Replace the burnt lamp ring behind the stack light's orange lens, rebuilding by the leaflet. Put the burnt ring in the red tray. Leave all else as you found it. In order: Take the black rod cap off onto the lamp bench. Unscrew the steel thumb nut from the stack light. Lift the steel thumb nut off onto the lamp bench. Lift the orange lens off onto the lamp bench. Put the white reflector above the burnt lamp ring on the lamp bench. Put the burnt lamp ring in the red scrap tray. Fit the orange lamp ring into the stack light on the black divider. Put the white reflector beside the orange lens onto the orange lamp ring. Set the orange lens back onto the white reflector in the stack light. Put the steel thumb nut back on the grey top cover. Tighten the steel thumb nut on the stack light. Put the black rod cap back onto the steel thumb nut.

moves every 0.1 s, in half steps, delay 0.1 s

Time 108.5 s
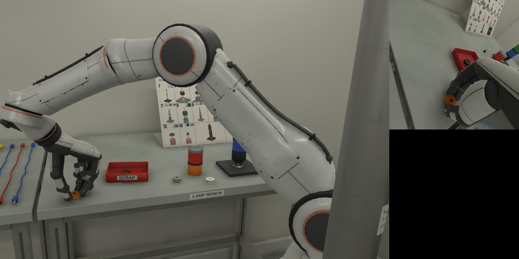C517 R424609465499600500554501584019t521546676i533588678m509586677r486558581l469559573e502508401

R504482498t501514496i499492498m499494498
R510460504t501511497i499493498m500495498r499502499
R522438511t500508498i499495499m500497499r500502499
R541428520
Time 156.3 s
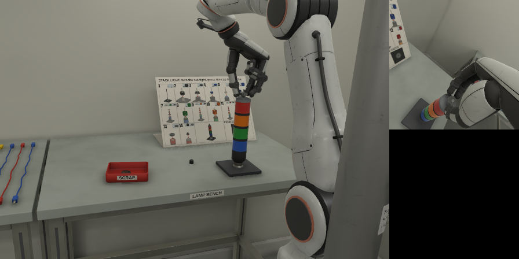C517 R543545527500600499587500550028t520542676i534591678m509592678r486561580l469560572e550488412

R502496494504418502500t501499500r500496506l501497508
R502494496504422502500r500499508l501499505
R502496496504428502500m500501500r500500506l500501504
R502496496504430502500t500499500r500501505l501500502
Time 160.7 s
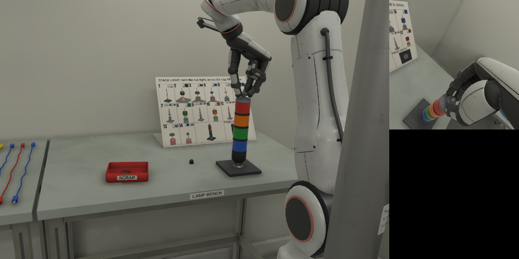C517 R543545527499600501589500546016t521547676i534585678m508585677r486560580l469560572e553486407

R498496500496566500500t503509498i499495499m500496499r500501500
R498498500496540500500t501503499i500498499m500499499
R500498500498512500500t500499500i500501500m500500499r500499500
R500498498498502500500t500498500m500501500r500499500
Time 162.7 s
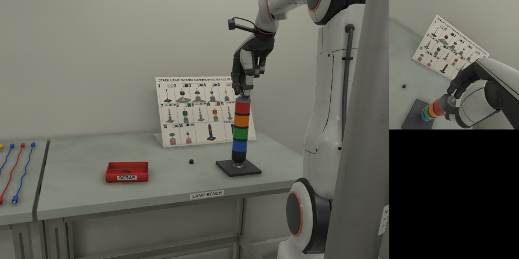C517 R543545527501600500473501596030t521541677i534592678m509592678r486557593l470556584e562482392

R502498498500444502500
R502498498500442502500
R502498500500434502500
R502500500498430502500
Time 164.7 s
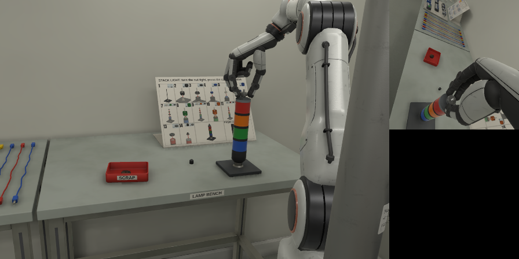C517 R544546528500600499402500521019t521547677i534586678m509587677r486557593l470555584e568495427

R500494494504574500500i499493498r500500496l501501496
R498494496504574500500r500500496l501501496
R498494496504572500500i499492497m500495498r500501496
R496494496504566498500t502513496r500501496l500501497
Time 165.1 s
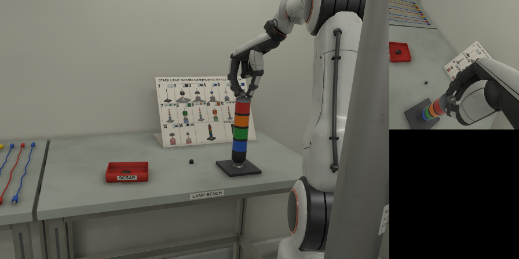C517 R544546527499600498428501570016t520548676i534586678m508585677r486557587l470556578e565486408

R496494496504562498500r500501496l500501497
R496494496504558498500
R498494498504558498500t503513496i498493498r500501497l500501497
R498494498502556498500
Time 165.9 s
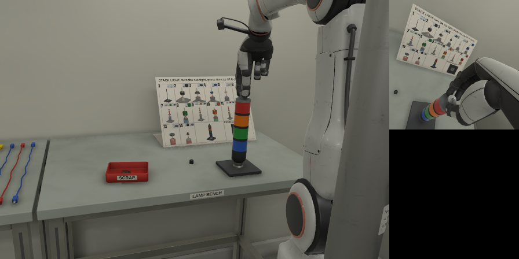C517 R544546527499600499510501600016t520549676i534586678m508586677r486560580l469559573e561482391

R496494500500568498500
R496494500500570498500
R498494502500576498500
R498494502498582498500
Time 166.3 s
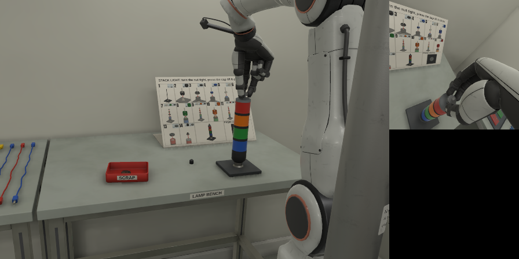C517 R543546527499600501558500581016t520548676i534586678m508586677r486561580l469559572e558483395

R498496502498584498500
R498496502498578498500
R498496502498574500500
R500496502498566500500t502509498i499494499m500497499
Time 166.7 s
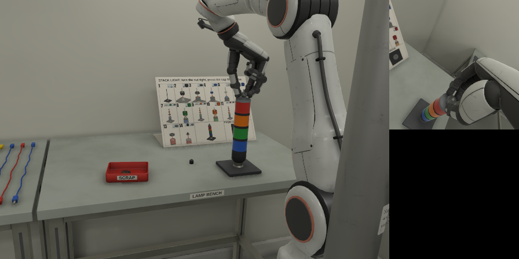C517 R543546527500600501592500540016t520548676i534586678m508585677r486561580l469559572e550488411

R500496502498538500500t501503500i500498500m500499500
Rt500499500i500501500m500501500
Rt501499500i500502500m500501500
R500496498498494500500t501498499i500502499m500502499
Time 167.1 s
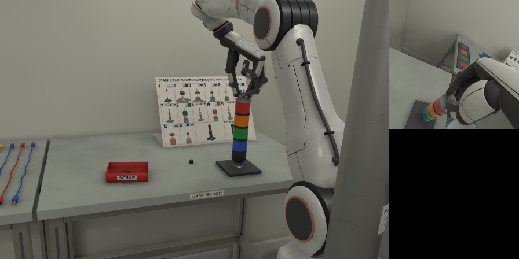C517 R543545527500600501600500510019t520547677i534587678m508587678r486561580l469559572e546494422

R500496498498466498500t501498500i500503500m500502500
R502496498500440500500t500495500i500505500m500505500r500499502l500499502
R502496494502428500500t500496500i500503500r500497505l500499504
R502496494502422500500t501497500m501502500r500495506l500499504
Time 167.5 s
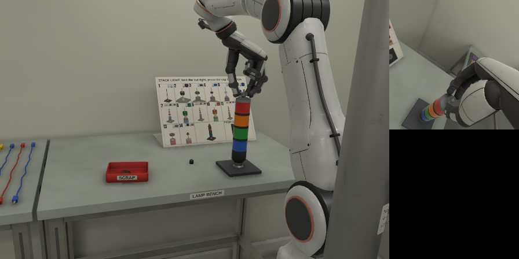C517 R543545528500600499592500539027t520543677i534592678m508591678r486560581l469558574e549490415

R500496496502416500500r500498508l501498508
R502496496504416502500l501499505
R502496496504422502500r500501505l500501504
R502496496504428502500r500500503l501500502
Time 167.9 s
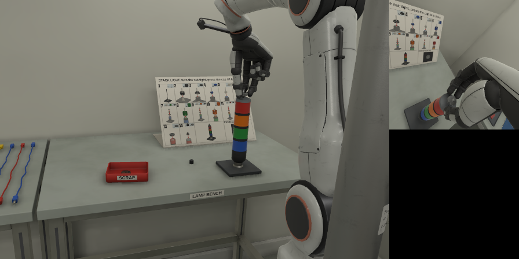C517 R543546527501600498552501586030t521541677i534592678m509592678r486558590l469556581e556483399

R502496496504432502500r500500503l501499503
R504496498504438502500
R504496498504442502500r500500501
R502498498502444504500
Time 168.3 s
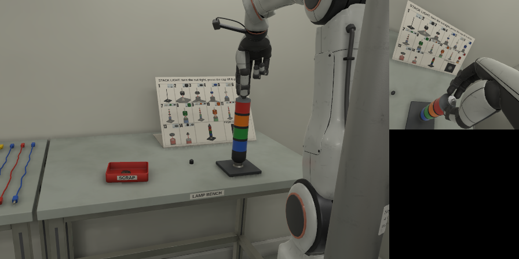C517 R543545527501600499504501600030t521541677i534592678m509592678r486557593l470556584e560482392

R502498498502446504500
R504498500502444502500
R504498498500444502500
R502498498500442502500
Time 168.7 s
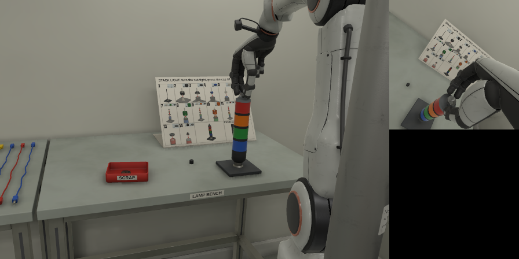C517 R544545527501600500462500593030t521541677i534592678m509592678r486557594l470556584e562482394

R502500500500440502500
R502500500500434502500
R502500500498430502500
R502498500498428502500t500501500i499500500
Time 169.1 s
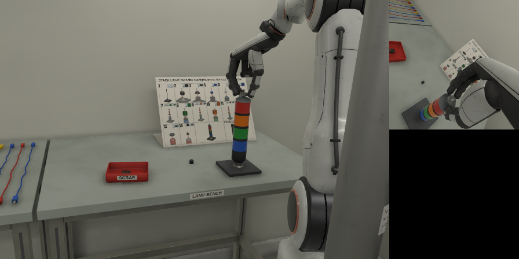C517 R544545527501600501428500569030t521541677i534592678m509592678r486557594l470556584e564485404

R502500500498426502500t500505499i499498499m500498499r500500499l500500499
R500500500496426502500t500501500i500499500m499500500r499500500l500500501
R500500500496436500500t500504499i500498500m500498500r500500499l500500499
R500500500496462500500t500501501m500498501r500500501l500500501
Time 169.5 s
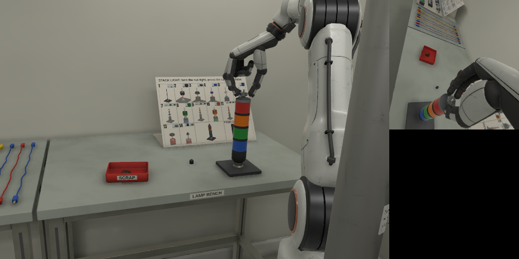C517 R544545528500600502401500515026t521544676i534591678m509591677r486557593l470556584e567493422

Rt500503500i500496500m500496500
Rt500503500i500496500m500495500
R500498496498510500500t500504500i500496500m500495500
R500498496498538500500t500501500i500499500m500500499r500500499
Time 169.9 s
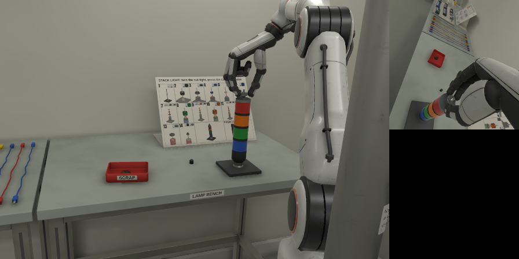C517 R544545528500600500400500505020t521546677i534588678m509586678r486557594l469556585e568497430

R500498496500564500500t501505498i499499499m500499499r500500497l501500498
R500496494502574500500t501509497i499497499m500497498r500500496l501501496
R500496494504576500500t502512496i499495498m500495498r500500496
R498496494504574500500r500500496l501501496
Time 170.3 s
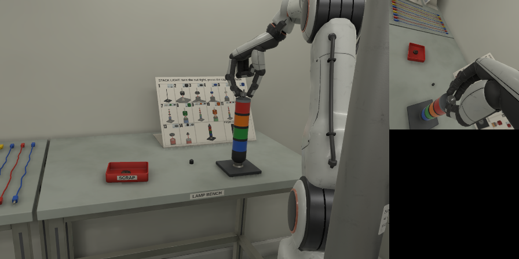C517 R544546527501600498413502550018t521548676i533587678m509586677r486557591l470556582e566490416

R498494496504572500500t502511497i499494498m499495498r500500496l501501497
R498494496504566500500r500501496l501501497
R496494496504560498500r500501496l500501497
R496494496504558498500r500501496l500500497
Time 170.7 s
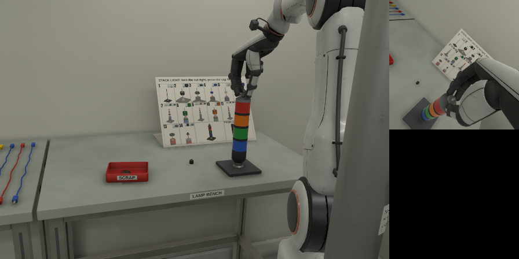C517 R544546527499600498450501586017t521548676i533587677m508586677r486558586l470558578e563484400

R496494498504558498500r500501496l500501497
R496494498504556498500
R496494498502556498500r499501497l500501497
R496494498502556498500
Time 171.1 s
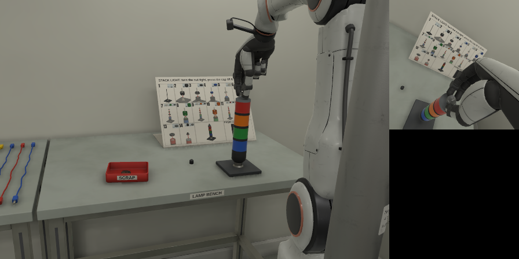C517 R544546527499600499491501600017t521548676i533587677m508586677r486559581l470559574e561482392

R498494500502558498500r499502498
R498494500500562498500
R496494500500568498500
R496496500500572498500
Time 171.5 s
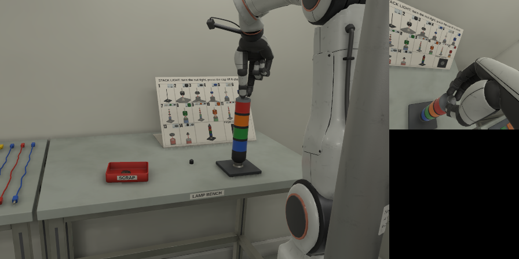C517 R543546527499600499536501593017t521548676i533587677m508586677r486560579l469559572e560482392

R498496500500576498500
R498494502498582498500
R498496502498582498500
R498496502498578498500
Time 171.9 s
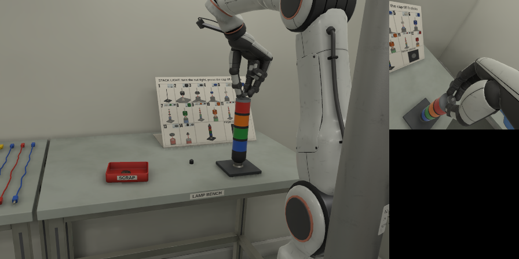C517 R543546527499600501582500557017t521548676i533587677m508586677r486560579l469559572e554485403

R500496502498576500500
R500496502498562500500t502507498i499496499m500497499
R500496502498532500500t500501500i500499500m500499500
Rt500499500i500501500m500501500
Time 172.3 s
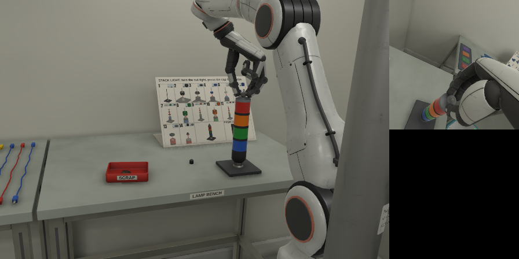C517 R543545528500600501599500510017t520548676i533587678m508586677r486560579l469559572e547493420

Rt500499500i500502500m500502500
R500498498498488498500t501498500i500502500
R500498498498460498500t501498500i500503500m500502500
R500496496500436500500t501497500i500501500
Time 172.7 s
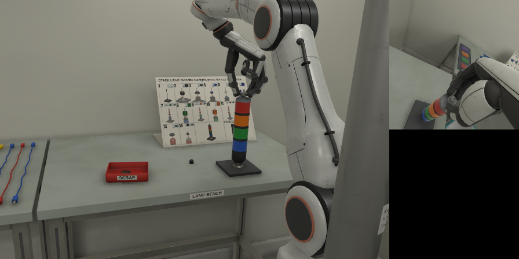C517 R543546528500600500599500517022t520546676i534589678m508589677r486560579l469559572e546494422

R502494494502426500500t500498500
R502496494502420502500t500498500i500501500m500501500r500498503l500499502
R502498496502416502500t500498500m501502500r500497509l501497508
R502496496504418502500r501500507l500498505
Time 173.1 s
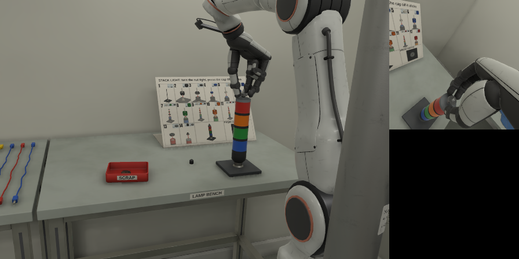C517 R543546527500600498573501568026t521543676i533591678m508590678r486559581l469558574e553486406

R502494494504424502500i500501500r501499504l501497505
R502494494504428502500r500500503l501498504
R504496498504434502500
R504496498504440502500r499500503l501500503
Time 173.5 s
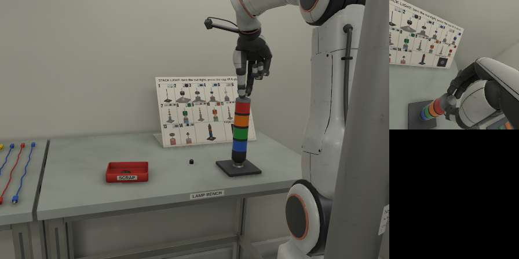C517 R543545527501600498524502597029t521542676i534592678m509592678r486558589l470555581e559482394

R504496498504444502500r500500503
R504498498504444502500r500500503l500501502
R502500498502444504500
R502498498500444504500r500499502
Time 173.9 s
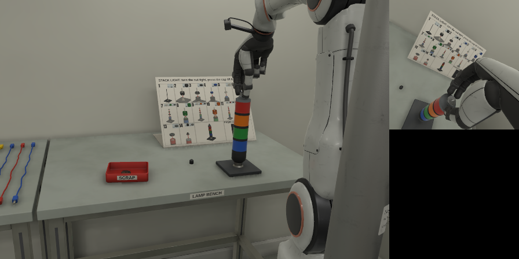C517 R543545527501600500481500598029t521542676i534592678m509592678r486558593l470555584e561482392

R502498500500442502500
R502498500500444502500
R502500500500440502500
R504498500500432502500
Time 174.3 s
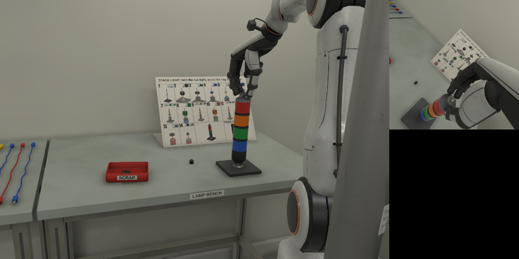C517 R544545527501600500441500581029t521542676i534592678m509592678r486557594l470555584e563483398

R504500500498428502500
R502500500498428502500t501500500i500501500
R500500500496426502500t501504500i500499500m500498500r500500498l501500499
R500500500496426502500t501499500i500501500m499500500r499500500l501500500
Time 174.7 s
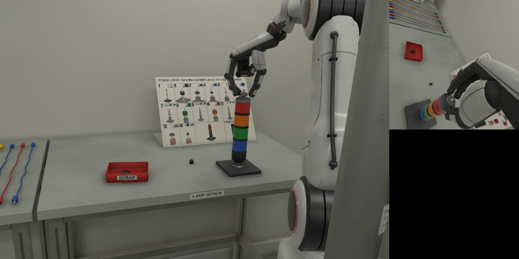C517 R544545527501600502408500539029t521542676i534592678m509592678r486557594l470555584e566488413

R500500500496440502500t501504499i500498499m500498499r500500499l500500499
R500500498496470502500t500499500i500499500m500500501r500500501l500500501
R500498496496492500500t500502500m500499500r500501500l501500500
Rt500506499i500498500m500497499r500501497l501501497
